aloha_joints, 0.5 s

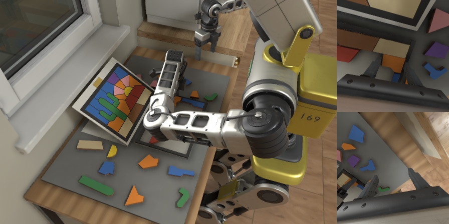R joints 66 87 -69 132 -93 88 -105, 300 -329 136, 0 0 -100, -50 -87 0, 81. L joints 63 -5 -82 81 -118 95 82, 368 -107 39, 0 0 -100, -1 -100 0, 62. Torso joints 408. Base. Camera 132 637 839, 22 -63 -75, -94 -33 0
[1.105, -0.084, -1.435, 1.415, -2.055, 1.654, 1.439, 0.57, 1.150, 1.524, -1.213, 2.310, -1.623, 1.537, -1.833, 0.74, 0.408, 0.000, 0.000, 0.000]

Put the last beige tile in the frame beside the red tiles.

[1.124, 0.022, -1.394, 1.579, -2.027, 1.721, 1.536, 0.57, 1.150, 1.523, -1.213, 2.310, -1.623, 1.538, -1.833, 0.74, 0.408, 0.000, 0.000, 0.000]
